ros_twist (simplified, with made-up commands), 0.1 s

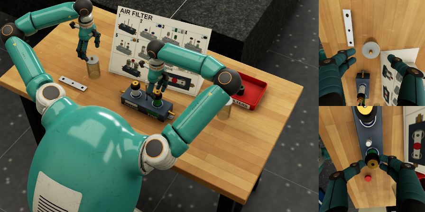R 394 -43 966, 0 0 -100, 100 -7 0, 33, tips 0 -25 145, 12 25 146, -12 25 147. L 437 310 987, 0 -1 -100, 100 0 0, 74, tips 0 46 146, 12 -45 146, -12 -45 146. Base. Camera -653 -660 2337, 55 32 -77, 50 -86 0

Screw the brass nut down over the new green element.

right_twist: {linear: {x: 0.000, y: 0.000, z: 0.000}, angular: {x: -0.03, y: 0.03, z: 2.23}}
right_gripper: {position: 0.031}
right_thumb: {thumb_x: 0.000, thumb_y: 0.021, thumb_z: -0.002}
right_index: {index_x: 0.000, index_y: -0.017, index_z: -0.001}
right_middle: {middle_x: 0.000, middle_y: -0.027, middle_z: -0.005}
left_twist: {linear: {x: 0.000, y: 0.000, z: 0.000}, angular: {x: 0.00, y: 0.00, z: 0.00}}
left_gripper: {position: 0.075}
left_thumb: {thumb_x: 0.000, thumb_y: 0.000, thumb_z: 0.000}
left_index: {index_x: 0.000, index_y: 0.000, index_z: 0.000}
left_middle: {middle_x: 0.000, middle_y: 0.000, middle_z: 0.000}
cmd_vel: {linear: {x: 0.000, y: 0.000}, angular: {z: 0.00}}
